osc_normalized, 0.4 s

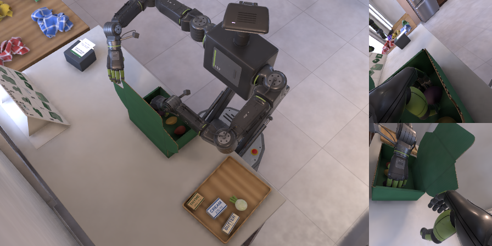R 413 -371 952, 5 6 -100, 62 78 8, 51, tips 15 14 124, 21 80 125, 4 80 125, -13 81 122, -28 82 110. L 350 -166 803, 0 0 -100, 4 100 0, 40, tips 15 -18 124, 21 -72 126, 4 -73 126, -13 -67 122, -28 -68 109. Base. Camera 1019 652 2506, -36 -35 -87, -72 70 1

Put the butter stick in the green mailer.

[0.000, 0.000, 0.000, 0.000, 0.000, 0.000, -0.07, 0.000, 0.000, 0.000, 0.000, 0.000, 0.000, 0.000, 0.000, 0.000, 0.000, 0.000, 0.000, 0.000, 0.000, 0.000, 0.000, 0.000, 0.000, 0.000, 0.000, 0.000, 0.02, 0.000, -0.002, 0.000, 0.000, -0.018, 0.000, 0.000, -0.019, 0.000, 0.000, -0.052, 0.000, 0.000, -0.057, 0.000, 0.000, 0.000, 0.000]
